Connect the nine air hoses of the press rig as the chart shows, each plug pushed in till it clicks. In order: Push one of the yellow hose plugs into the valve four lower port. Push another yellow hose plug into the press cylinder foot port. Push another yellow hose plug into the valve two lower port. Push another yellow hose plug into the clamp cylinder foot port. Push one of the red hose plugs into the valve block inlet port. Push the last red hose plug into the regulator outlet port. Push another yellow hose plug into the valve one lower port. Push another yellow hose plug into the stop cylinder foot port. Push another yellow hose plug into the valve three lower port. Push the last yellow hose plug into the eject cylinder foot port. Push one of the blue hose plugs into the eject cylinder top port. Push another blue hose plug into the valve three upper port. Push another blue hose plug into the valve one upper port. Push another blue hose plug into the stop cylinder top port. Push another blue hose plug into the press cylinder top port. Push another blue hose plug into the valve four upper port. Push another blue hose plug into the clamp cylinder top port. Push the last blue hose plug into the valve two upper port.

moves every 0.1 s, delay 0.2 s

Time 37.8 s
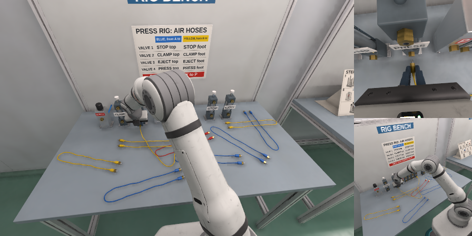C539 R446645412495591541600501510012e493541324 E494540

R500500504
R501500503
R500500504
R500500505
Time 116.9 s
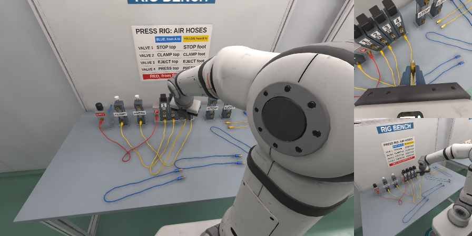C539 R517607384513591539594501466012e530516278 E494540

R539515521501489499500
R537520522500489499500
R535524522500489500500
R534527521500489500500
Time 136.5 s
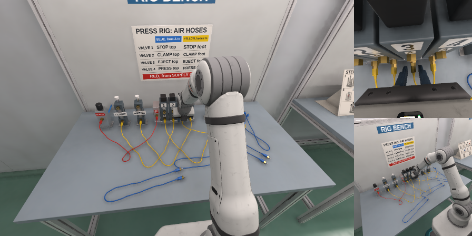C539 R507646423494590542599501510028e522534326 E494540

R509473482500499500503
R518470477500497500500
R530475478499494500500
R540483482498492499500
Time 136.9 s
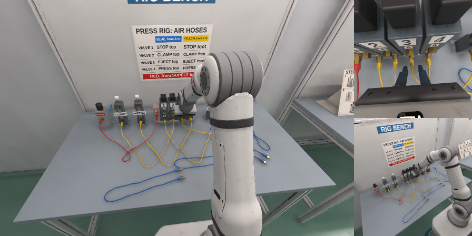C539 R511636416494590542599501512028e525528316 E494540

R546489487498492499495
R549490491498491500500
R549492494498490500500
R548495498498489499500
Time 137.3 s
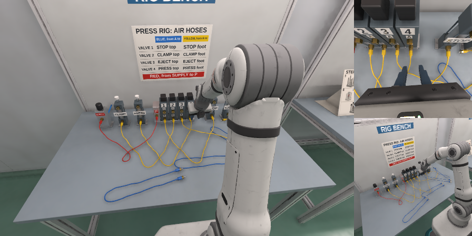C539 R530629410489591539597501524026e533524309 E494540

R548499502498489498500
R550502505498489498500
R551505507497488498500
R551507508497487498500
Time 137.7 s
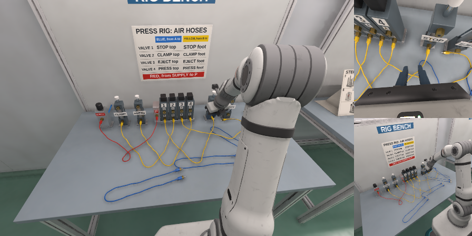C539 R551629410484593534592501540026e542526312 E494540

R551508508497487498500
R550508508497487498500
R548507509497487498500
R547508512498488498500
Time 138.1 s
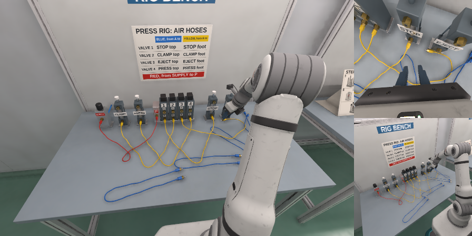C539 R573632414480594526582501557026e553533321 E494540

R544512517498489497500
R540517521498490497500
R533521528498491498500
R527523532499493498500
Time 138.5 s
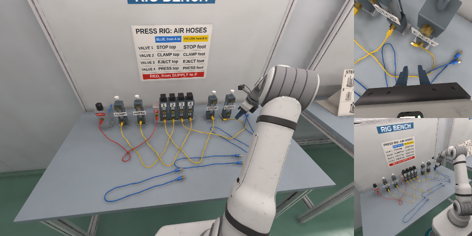C539 R592637421479596519571501571026e564545332 E494540

R519522530500495499500
R513519524500497499500
R509514517
R505509511500499499500
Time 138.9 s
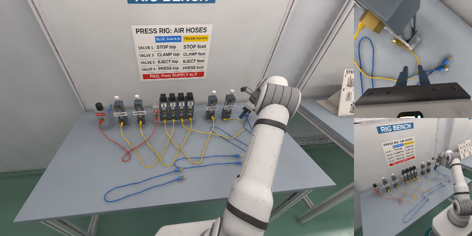C539 R601645432479596516565502576026e570558342 E494540

R502504505
hold
R500500500
hold
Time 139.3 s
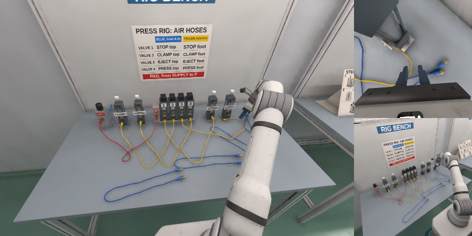C539 R603649436480597515564501577026e572566347 E494540

hold
R499502500500501500500
R499506501500502500500
R497511502500504500500
R495514503501505500500
R495512502500504500500
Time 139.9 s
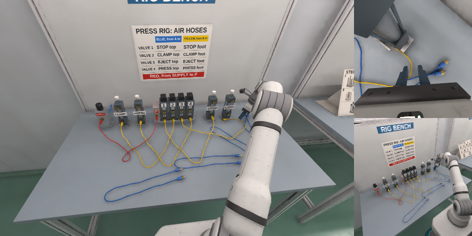C539 R602651437480597516566501575026e572567347 E494540

R497509502500503500500
R498507502500502500500
R499504501
R499502500500501500500
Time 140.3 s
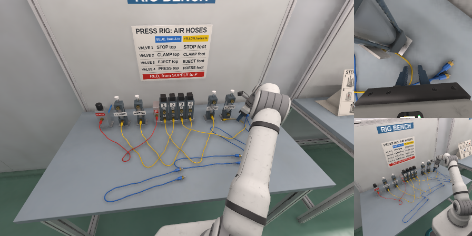C539 R601656438481597517570501572026e572568348 E494540

R499502500500501500474
hold
hold
hold
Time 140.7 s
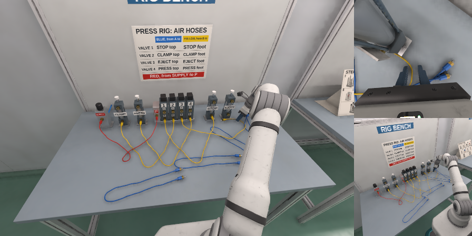C539 R600656438481597517570501571019e572568348 E494540

hold
hold
hold
hold
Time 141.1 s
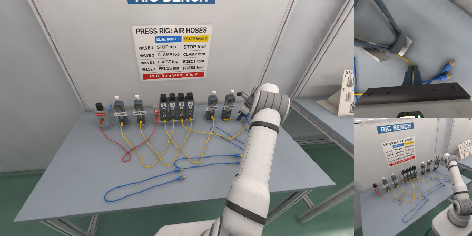C539 R600656438481597517570501571003e572568348 E494540

R500499496
R500497491
R500493485500501500500
R500490480500503500500
R499491477500504500500
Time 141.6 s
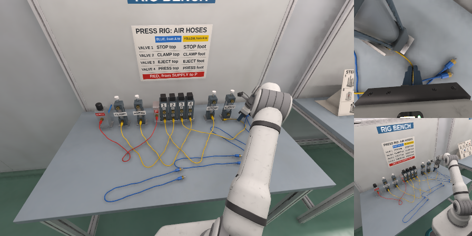C539 R600655434482597518571501571003e571563346 E494540

R499494475500504500500
R499497475500505500500
R498498476500506500500
R497497476500507500500
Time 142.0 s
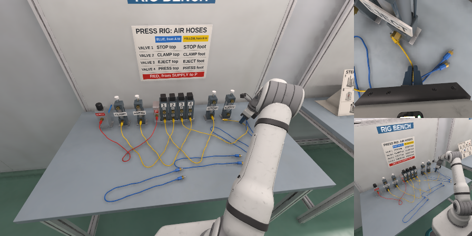C539 R600652424483597519575500566003e570553338 E494540

R497497476499507500500
R498499475499507501500
R498502476500507501500
R498504475500507500500
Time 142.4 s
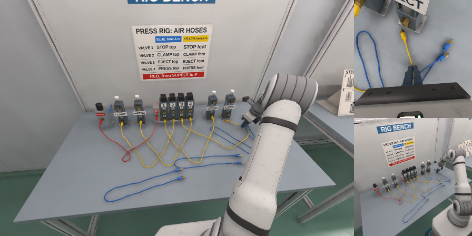C539 R599652413484597521582501557003e568546331 E494540

R497505476499507500500
R497506480499505500500
R497506484500504500500
R499504489500503500500
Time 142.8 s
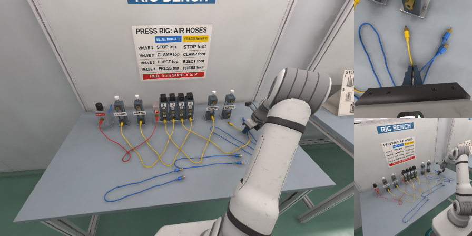C539 R598654403486597522587501549003e566541326 E494540

R500503493500502500500
hold
hold
hold
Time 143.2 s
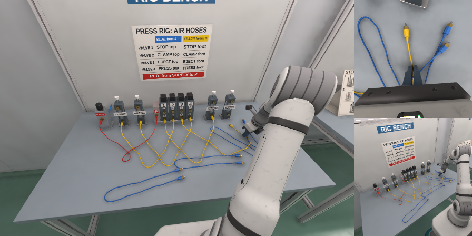C539 R597655400487597522589501546003e566539324 E494540

R500500500500500500514
R500500500500500500513
hold
hold
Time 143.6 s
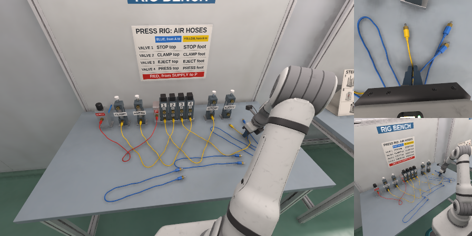C539 R597655400487597522589501546011e566539325 E494540

hold
hold
hold
R500494500501500500512
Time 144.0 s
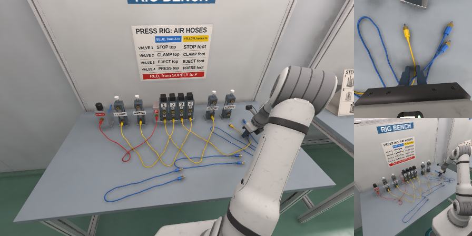C539 R597655400487597522589501546016e566540325 E494540

R499489501
R495485506503500502500
R492486513505500503500
R489491519506499503500
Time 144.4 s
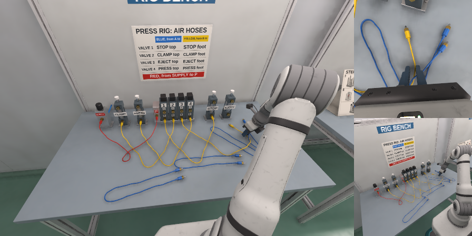C539 R596651401486596525589501546024e565538323 E494540

R486496523506499503500
R485499525505499503500
R486500524504498503500
R488499520504498502500
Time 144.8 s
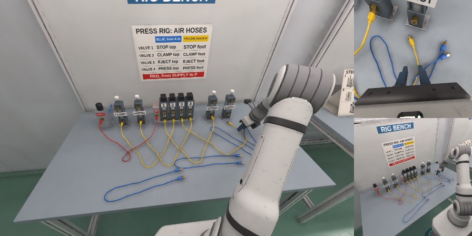C539 R591649410482593532588501547028e564539325 E494540

R490500515503499501500
R493500510502500501500
R496500506501500501500
R498500503
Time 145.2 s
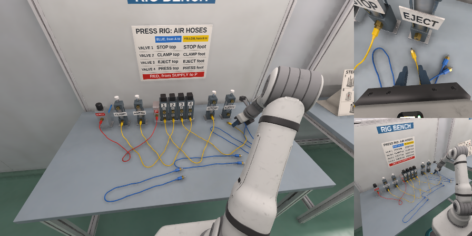C539 R586649417479591536587501549028e563541329 E494540

hold
hold
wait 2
R500499502501497500500
R499499505501494500500
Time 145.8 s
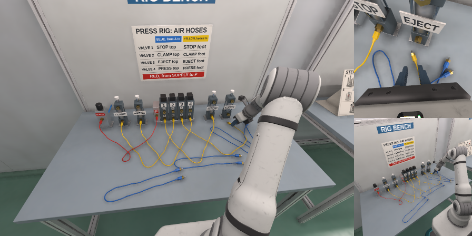C539 R586649418479591536587501549028e563542329 E494540

R498501509500491500500
R497503511500489500500
R497504512500489500500
R497506511500490500500
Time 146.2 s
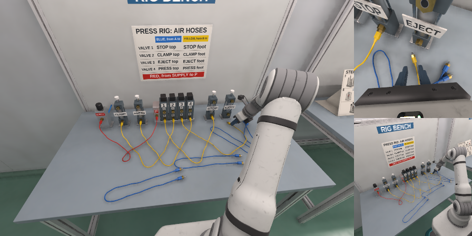C539 R585649421475591534582501558028e564545332 E494540

R497508510500492500500
R497510508500495500500
R497509505
R498508502
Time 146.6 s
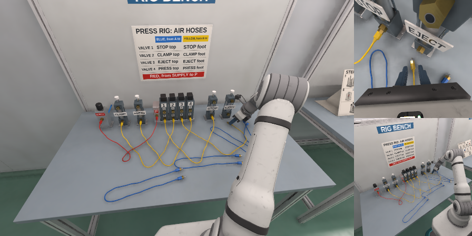C539 R584652426471591530573501568028e565550337 E494540

R499506501
R500505500
hold
hold
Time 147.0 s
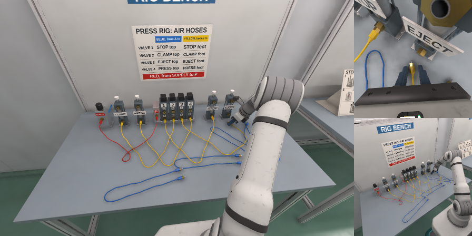C539 R583656427470591530572501569028e566551338 E494540

R500502500500500500472
hold
hold
hold
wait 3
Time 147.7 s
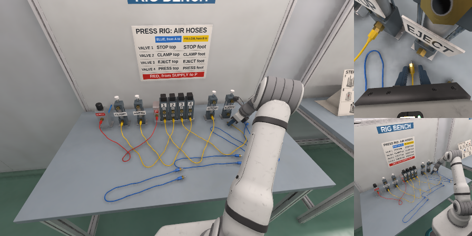C539 R583656427470591530572501569025e566551338 E494540

hold
hold
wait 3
R501498499500503500500
R501494497500507500500
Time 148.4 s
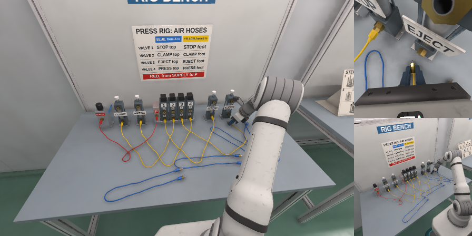C539 R583656427470591530572501569012e566551338 E494540

R501488496500512500500
R501484496500516500500
R501487498500518500500
R500490500500518500500
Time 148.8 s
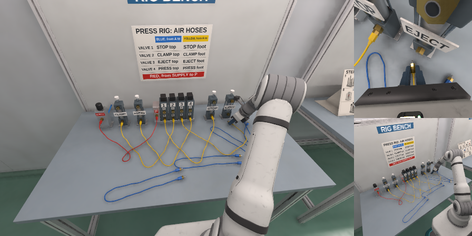C539 R583652426474591534581501559012e563546334 E494540

R499493501500517500500
R498495501500517500500
R498496501500518500500
R498495501501517500500
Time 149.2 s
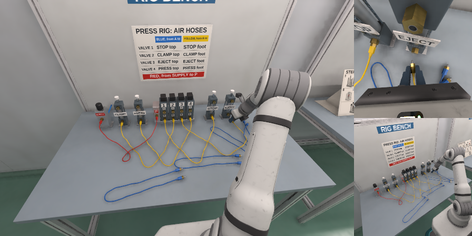C539 R584648425484591539594501535012e560542331 E494540

R497495501501514500500
R497494502500510500500
R498496503
R500497504500501500500
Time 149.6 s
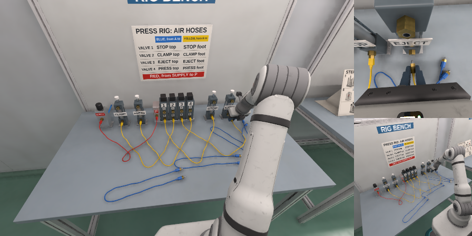C539 R582646426494590543599501513012e556540330 E494540

hold
hold
hold
hold
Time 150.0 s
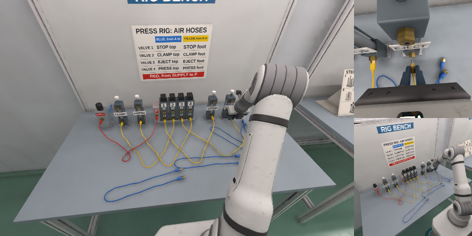C539 R582645427495590543599501510012e556540330 E494540

hold
R500499502
R500499503
R499500504
R500500504
R500500504
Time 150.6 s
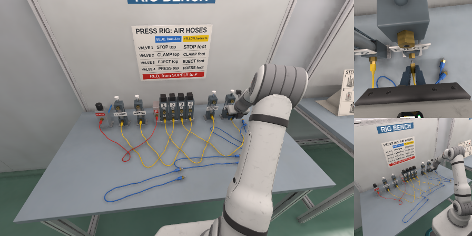C539 R582645428494590543599501510012e556540331 E494540

R500500504
R500500504
R500500505
hold
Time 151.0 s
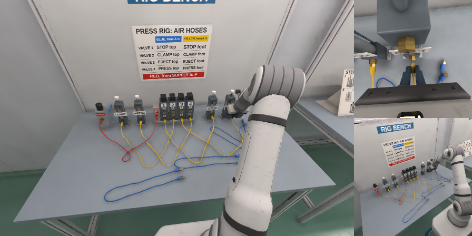C539 R582645429494590543599501511012e556541332 E494540

hold
R500500503
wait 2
R499500504
R499500506
R499500507
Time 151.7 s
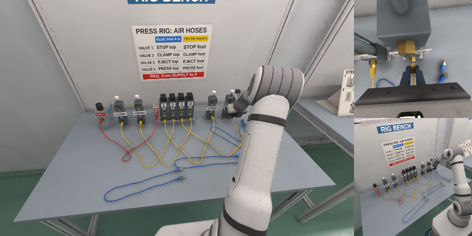C539 R582645430494591542599501510012e556542332 E494540

R498500508
R498500508
R499500507
hold
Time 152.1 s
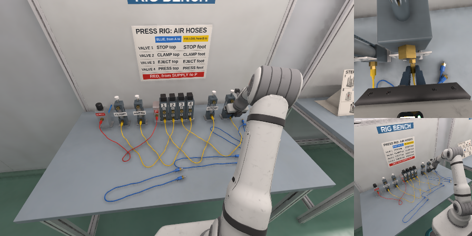C539 R582645431495591542599501510012e556542333 E494540

hold
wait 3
R499500504
R500501501
R500501500
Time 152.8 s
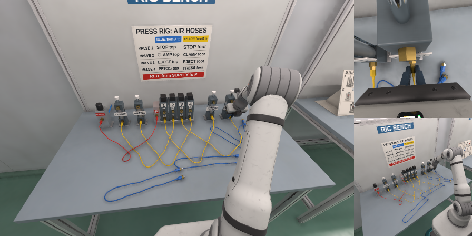C539 R582645432495591541599501510012e556542333 E494540

R501501499
R501502498
R501502497
hold
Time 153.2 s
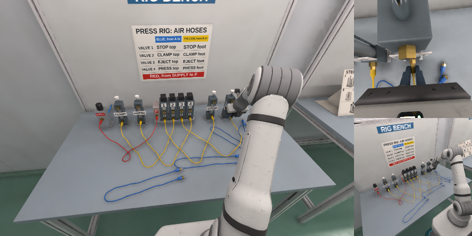C539 R582645431494590543599501511012e556542332 E494540

hold
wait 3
R501501498
R501501500499501500516
hold
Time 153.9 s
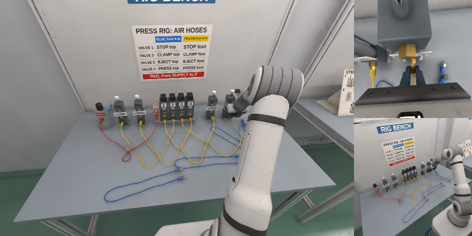C539 R582645431494590544599501511012e556542332 E494540

R501501500499500500500
hold
hold
hold
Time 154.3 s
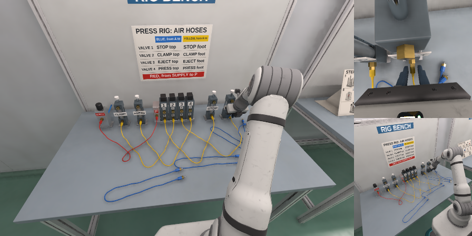C539 R582646431494590543599501510028e556542333 E494540

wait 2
R499493496500500500497
R500485491500501500500
R504479483499504500500
R509478479498507500500
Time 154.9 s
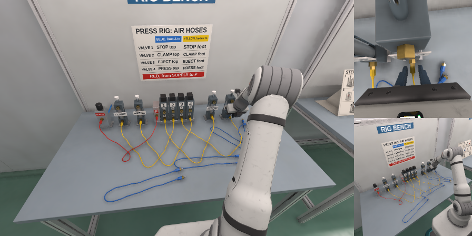C539 R582645430494590543599501510028e556541332 E494540

R513484482497512500500
R515492487496516500500
R515497491496517500500
R514496493496517500500
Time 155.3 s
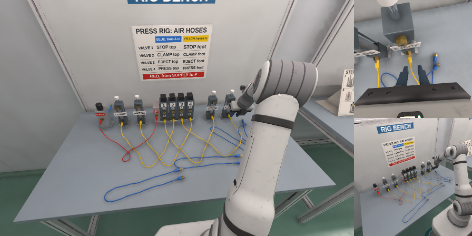C539 R586636422500592540600502496025e555535324 E494540

R513496494496517500500
R513498495496518501500
R512500496496518502500
R512502497496517502500
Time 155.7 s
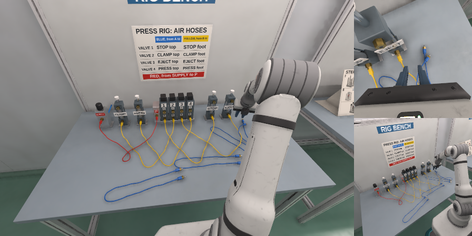C539 R592635419509594533596501471025e555535324 E494540

R512505500496517501500
R511508501496518501500
R511510502497518502500
R511512503497517503500
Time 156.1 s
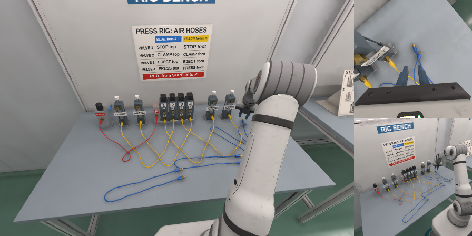C539 R597636418515596525584501446025e556538328 E494540

R511516505497517503500
R509519506497517503500
R508517506498514502500
R506513505498511502500
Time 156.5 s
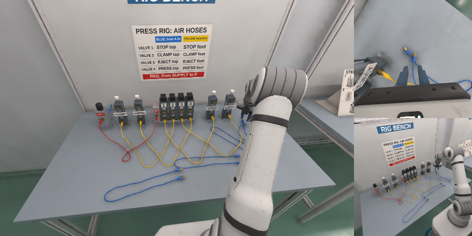C539 R602642420516597516567501426025e560545335 E494540

R504509503499508501500
R503506502500505501500
R502503501500503500500
R501500501500501500500
